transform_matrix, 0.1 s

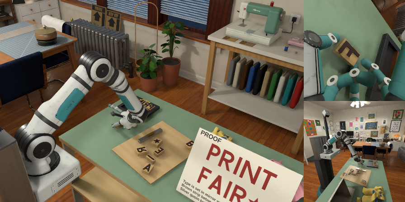R 616 107 25, 20 71 -67, 96 -27 0, 50, tips 0 -56 147, 112 -36 129, 13 18 147, -13 18 147, 20 7 94. Base. Camera -299 -827 1044, 65 52 -56, 63 -78 1
matrix: 0.183 0.962 0.204 0.616 0.648 -0.274 0.711 0.107 0.739 0.002 -0.673 0.025; gripper: 0.050; thumb: 0.000 -0.056 0.147; index: 0.112 -0.036 0.129; middle: 0.013 0.018 0.147; ring: -0.013 0.018 0.147; little: 0.020 0.007 0.094
base: 0.000 0.000 0.000

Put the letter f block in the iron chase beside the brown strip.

matrix: 0.182 0.962 0.205 0.616 0.648 -0.274 0.711 0.107 0.740 0.003 -0.673 0.030; thumb: 0.000 -0.055 0.147; index: 0.111 -0.036 0.130; ring: -0.012 0.018 0.147
